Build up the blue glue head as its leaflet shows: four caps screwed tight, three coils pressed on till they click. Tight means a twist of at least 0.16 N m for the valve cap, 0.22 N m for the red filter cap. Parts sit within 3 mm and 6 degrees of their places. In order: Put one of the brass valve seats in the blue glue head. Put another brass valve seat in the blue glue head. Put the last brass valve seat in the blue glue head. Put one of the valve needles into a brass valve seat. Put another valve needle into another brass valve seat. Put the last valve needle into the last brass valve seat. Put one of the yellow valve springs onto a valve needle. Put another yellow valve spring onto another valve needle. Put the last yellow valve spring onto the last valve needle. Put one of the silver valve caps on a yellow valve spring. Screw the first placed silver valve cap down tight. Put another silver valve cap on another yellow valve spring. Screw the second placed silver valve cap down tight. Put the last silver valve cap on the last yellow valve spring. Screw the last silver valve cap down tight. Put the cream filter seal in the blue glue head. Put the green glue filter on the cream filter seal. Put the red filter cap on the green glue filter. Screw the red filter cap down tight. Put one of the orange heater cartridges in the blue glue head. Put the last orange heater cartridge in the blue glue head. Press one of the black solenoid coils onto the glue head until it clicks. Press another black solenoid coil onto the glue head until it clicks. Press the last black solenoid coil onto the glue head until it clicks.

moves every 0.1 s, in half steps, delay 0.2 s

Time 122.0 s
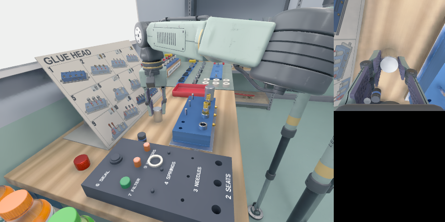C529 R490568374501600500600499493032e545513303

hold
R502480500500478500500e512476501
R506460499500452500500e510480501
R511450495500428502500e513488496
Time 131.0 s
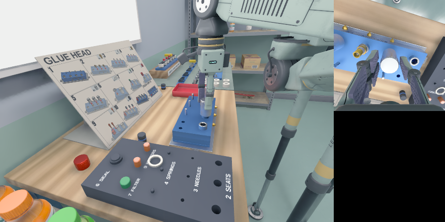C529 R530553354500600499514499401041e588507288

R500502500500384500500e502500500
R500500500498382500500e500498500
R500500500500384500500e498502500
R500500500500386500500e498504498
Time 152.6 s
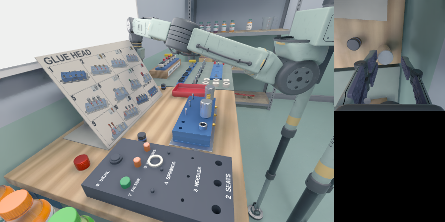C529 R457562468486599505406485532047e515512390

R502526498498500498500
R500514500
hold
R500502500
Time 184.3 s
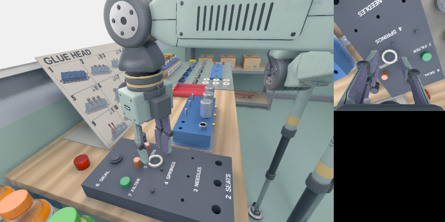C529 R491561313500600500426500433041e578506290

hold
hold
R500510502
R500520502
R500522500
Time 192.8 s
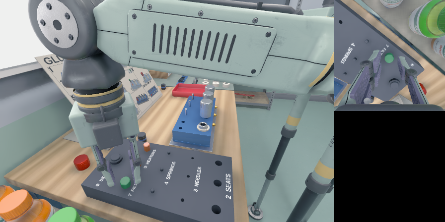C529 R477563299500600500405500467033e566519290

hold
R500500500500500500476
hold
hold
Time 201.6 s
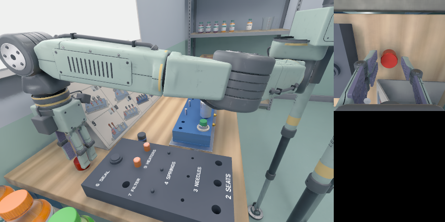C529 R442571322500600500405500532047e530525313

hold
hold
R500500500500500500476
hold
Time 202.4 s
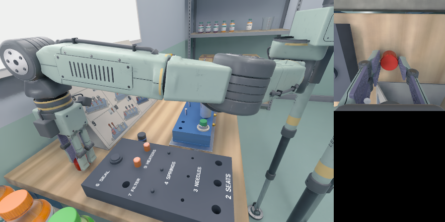C529 R442572322500600500405500532033e531525313

hold
hold
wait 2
R504476500500496500500
R512450503500490500500
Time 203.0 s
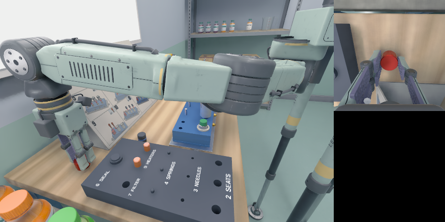C529 R442572322500600500405500532032e531525313

R537436509500482500500e524460483
R563438512500474500500
R585452515500470498500
R600466520502470498500
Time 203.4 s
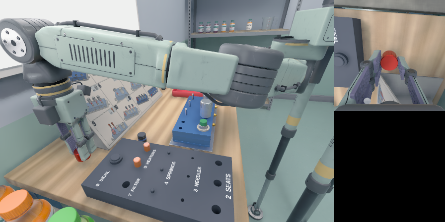C529 R447562324499600500403499522032e537518309

R602478521502470498500e579478449
R602480519502470496500e578476457
R602480521502470496500e575480463
R602480523500470498500e574480469
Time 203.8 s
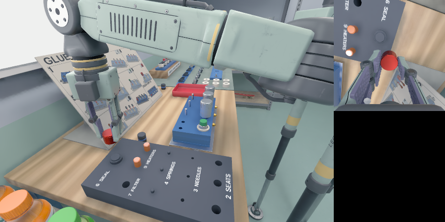C529 R469555328499600499400499499032e554513297

R600484522500470498500e574482475
R602484521502470498500e579480478
R604482519502470496500e581480482
R604480521502470496500e580480488
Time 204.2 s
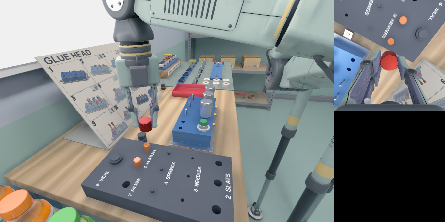C529 R491551333499600499403498477032e572509291

R602482521502470498500e580486490
R600488520500472498500e574500489
R583506516502478496500
R557526513502484496500
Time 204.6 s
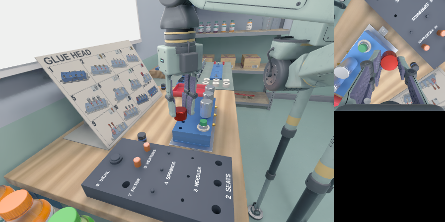C529 R513547337499600499411498455032e590506288

R529534508
R510534503
R502522502500500500500
R500508502
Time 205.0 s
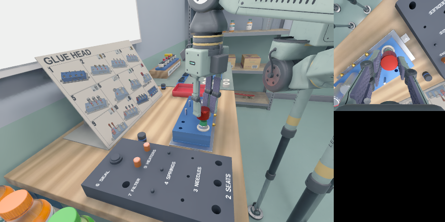C529 R524552339500600500415500447032e595509287

hold
R500500500
hold
hold
R500502500
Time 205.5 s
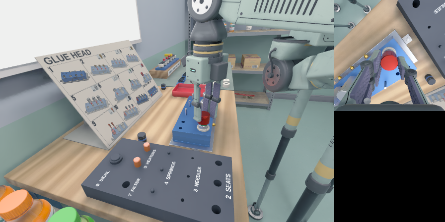C529 R524554339500600500415500447032e595509286

R500506498
R500508498
R500508500
R500510500
R500510500
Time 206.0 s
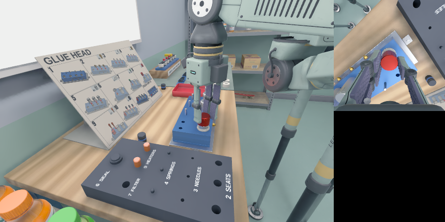C529 R524556339500600500415500447032e596510286

R500506500
hold
hold
R500504500500548500500e491520493
R500504500500598500500e491522493
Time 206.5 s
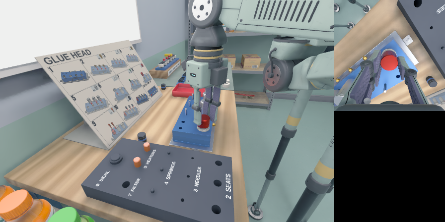C529 R524557339500600500415500447032e596511286

R500504500500616500500e489526493
R500504500500620500500e491520495
R500504500500618500500e498502500
R500504500500616500500e500502500
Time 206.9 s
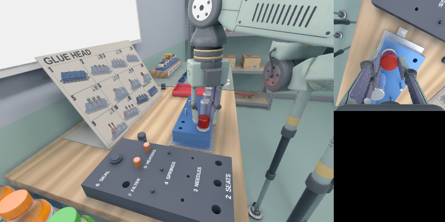C529 R524557339500600500401500514032e593515284

R500504502500618500500e496506500
R500504502500620500500e502498500
R500504502500620500500e500498500
R500504502500620500500e498506498
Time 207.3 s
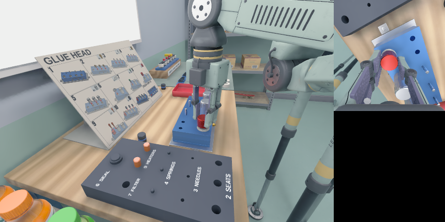C529 R524557339500600500448500585032e593515284

R500504502500618500500e500502500
R500504500500618500500e502498500
R502504502500620500500e500504498
R502504502500618500500e498504500
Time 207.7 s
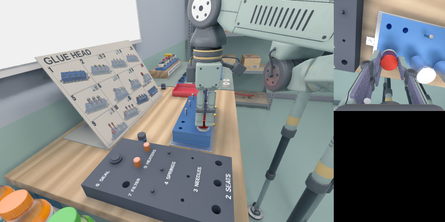C529 R524557339500600500534500594032e593515284

R502504502500618500500e500498502
R502504502500618500500e500500500
R500504500500616500500e498506498
R500504500500620500500e502500500
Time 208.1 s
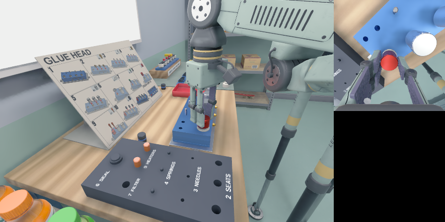C529 R524557340500600500594500533032e593515284

R502504500500618500500e502500500
R502504500500618500500e500506498
R500504500500620500500e502502498
R500504500500618500500e504496500
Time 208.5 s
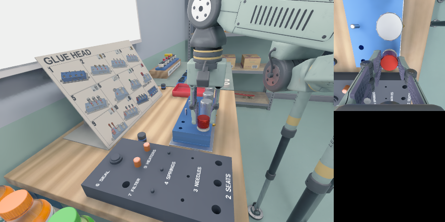C529 R524557339500600500585500447032e593516284

R500504500500620500500e500506498
R500504498500618500500e500508498
R500504498500620500500e493524493
R500504500500610500500e479544489
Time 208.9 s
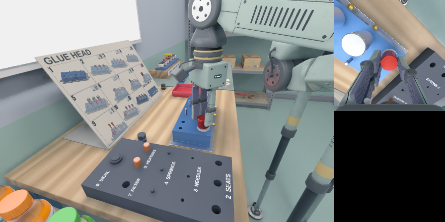C529 R524557339500600500512500401032e593516284

R500504500500570500500
hold
hold
hold
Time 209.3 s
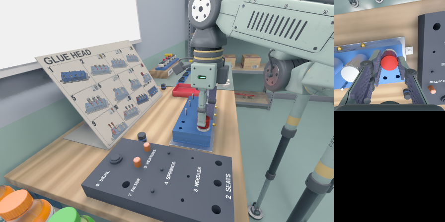C529 R524557339500600500451500413032e590522283

R500500500
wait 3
R500500500500500500515
R500500500500500500509
hold
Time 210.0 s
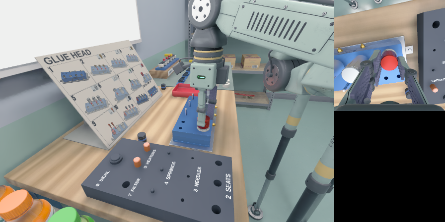C529 R524557339500600500451500413034e590522283

hold
R500500500500482500500
R500502500500438500500e517468506
R500502500500400500500e529446512
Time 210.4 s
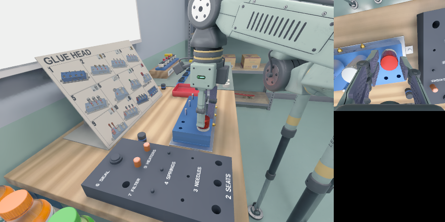C529 R524557339500600500455500410041e590522283

R500500500500384500500e532438516
R502500500500384500500e530440520
R500500500500382500500e517466512
R500500500500384500500e506494501
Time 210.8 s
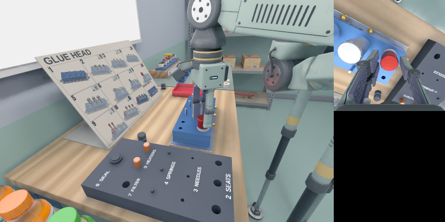C529 R524557339500600500535499406041e596509287

R500500500500384502500e506496501
R500500500500384502500e504498500
R500498502500386500500e496506498
R500500502500384500500e496506498
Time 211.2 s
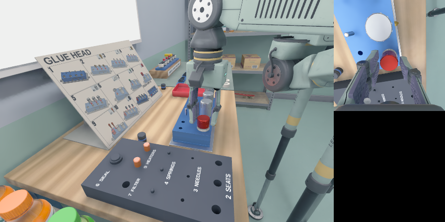C529 R524557339500600500595500468041e597507287

R500500500500384500500e502498500
R502500500500382500500e502500500
R500502500500382500500e499508496
R500502500500382500500e494508497
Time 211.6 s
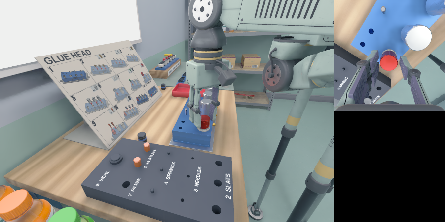C529 R524557340500600500584500554041e597508287

R500500500500384500500e502496500
R500500500500384500500e502494502
R498500500500384500500e500500500
R498500500500384500500e496506498
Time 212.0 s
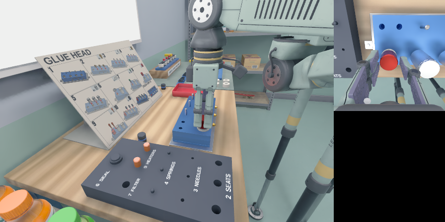C529 R524558340500600500510500599041e597508287

R500500500500386500500e500502498
R500500500500382500500e502500498
R500500500500384500500e498502500
R498500498500384500500e504498500
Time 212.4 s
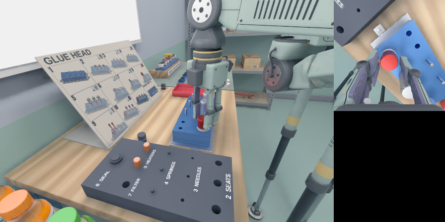C529 R524558339500600500429500571041e596508287

R498498498500382500500e504498500
R500498500500382500500e500504498
R500500500500382500500e504496500
R500500498500404500482e504496500
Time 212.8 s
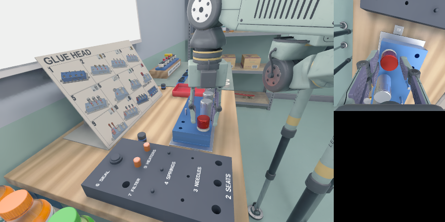C529 R524557339500600500401500489041e597508287

R500500500500450500500
R500500500500486500500
R500500500500498500500
hold
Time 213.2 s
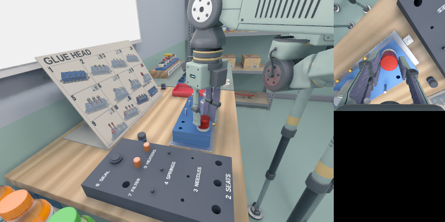C529 R524557339500600500415501447033e597507287

hold
R500500500500518502500
R500500500500564502500
R500500500500604500500
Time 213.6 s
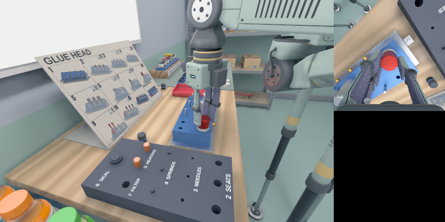C529 R524557339500600500413500451032e597508287

R500500502500616500500e483532490
R500500502500616500500e498500500
R500500502500618500500e498500500
R500500502500616500500e498502500
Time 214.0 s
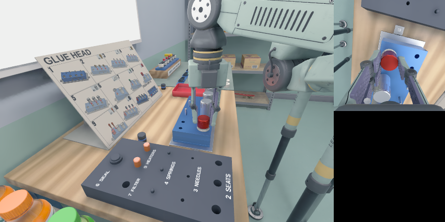C529 R524557339500600500405500532032e593515284

R502500502500616500500e502494502
R502500502500616500500e500500500
R502500502500618500500e498506498
R502500502500618500500e502498500
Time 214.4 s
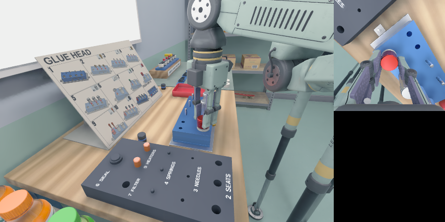C529 R524558339500600500466500594032e593515284

R502498502500618500500e502498500
R502498502500620500500e500504498
R502498500500618500500e502500500
R502498500500620500500e504496500
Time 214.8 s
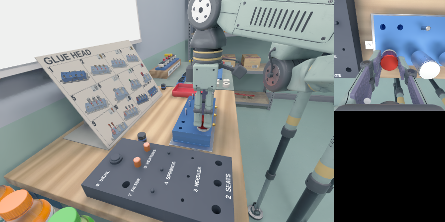C529 R524558339500600500551500586032e593516284

R502498500500618500500e500502500
R502498500500620500500e500502500
R502498500500616500500e504496500
R502498500500616500500e500500500
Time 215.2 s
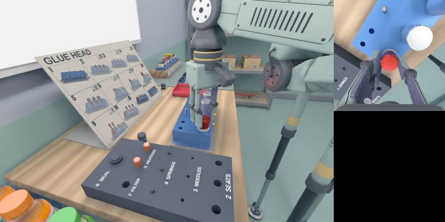C529 R524558339500600500599500512032e593516284

R502498498500616500500e498504500
R502498498500618500500e502500500
R500498498500618500500e502498500
R500498498500618500500e498502500
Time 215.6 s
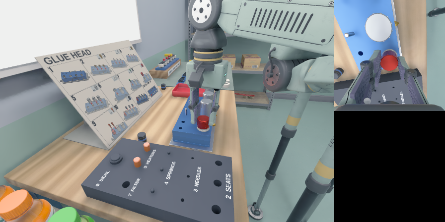C529 R524558339500600500572500430032e593517284

R500500498500616500500e502498500
R500500498500616500500e490516497
R498498498500618500500e475544491
R498498498500602500500
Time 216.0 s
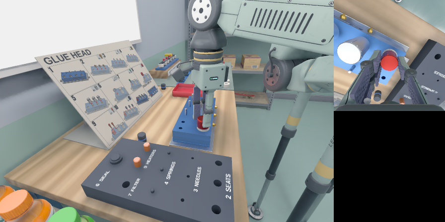C529 R524558339500600500491500400032e592518284

R498498498500554500500
R498498498500516500500
hold
hold
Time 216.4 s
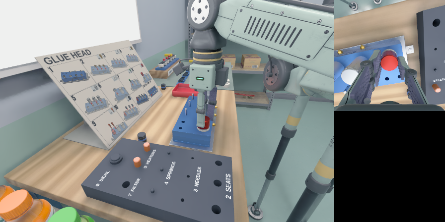C529 R524558339500600500447500415032e588526282

R500498498500498502514
R500498498500498502509e508492501
R498498498500498500500
R498500500
